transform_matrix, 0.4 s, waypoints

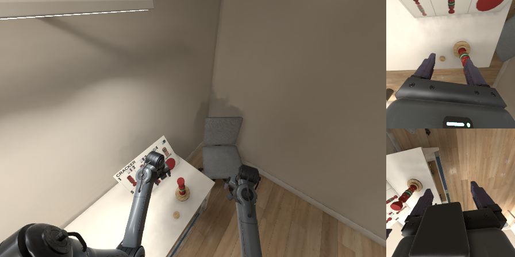R 541 21 320, 0 0 -100, 0 -100 0, 94. L 367 390 280, 1 0 -100, 97 -22 1, 71. Base. Camera 224 50 1027, 55 43 -71, 62 -78 0
right matrix: 1.000 0.000 0.000 0.541 0.000 -1.000 0.001 0.021 0.000 -0.001 -1.000 0.320; gripper: 0.094
left matrix: 0.225 0.974 0.005 0.367 0.974 -0.225 -0.003 0.390 -0.002 0.006 -1.000 0.280; gripper: 0.071
base: 0.000 0.000 0.000

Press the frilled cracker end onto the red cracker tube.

left matrix: 0.179 0.984 -0.004 0.360 0.984 -0.179 -0.004 0.398 -0.005 -0.003 -1.000 0.282
